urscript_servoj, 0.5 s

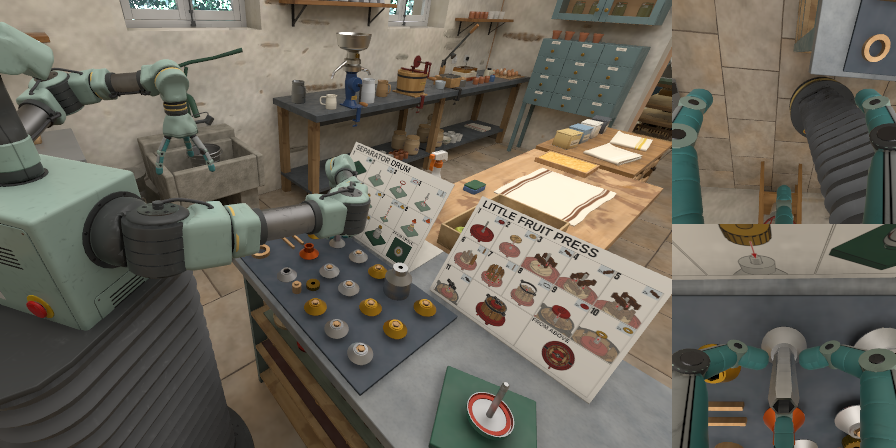R joints 78 44 -84 68 -129 102 -33, 589 -363 903, 0 0 -100, -90 -43 0, 32, tips 0 -24 132, 21 12 133, -21 12 133. L joints 107 25 -90 94 -114 118 -60, 497 90 1125, 0 0 -100, 0 -100 0, 142, tips 0 82 147, 71 -41 147, -71 -41 147. Torso joints 401. Base. Camera -293 -593 1550, 81 22 -55, 28 -96 4
servoj([1.3659, 0.7687, -1.4616, 1.1943, -2.2503, 1.7812, -0.5711]) # right
rq_move(197) # right
set_thumb([0.000, -0.024, 0.132]) # right
set_index([0.021, 0.012, 0.133]) # right
set_middle([-0.021, 0.012, 0.133]) # right
servoj([1.8661, 0.4277, -1.5654, 1.6390, -1.9948, 2.0677, -1.0419]) # left
rq_move(0) # left
set_thumb([0.000, 0.082, 0.147]) # left
set_index([0.071, -0.041, 0.147]) # left
set_middle([-0.071, -0.041, 0.147]) # left
set_torso([0.401])
set_base([0.000, 0.000, 0.0000])

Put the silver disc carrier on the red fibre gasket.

servoj([1.3573, 0.7685, -1.4589, 1.1931, -2.2512, 1.7708, -0.5666]) # right
rq_move(228) # right
set_thumb([0.000, -0.012, 0.132]) # right
set_index([0.010, 0.006, 0.133]) # right
set_middle([-0.011, 0.006, 0.133]) # right
set_base([0.000, 0.000, 0.0002])
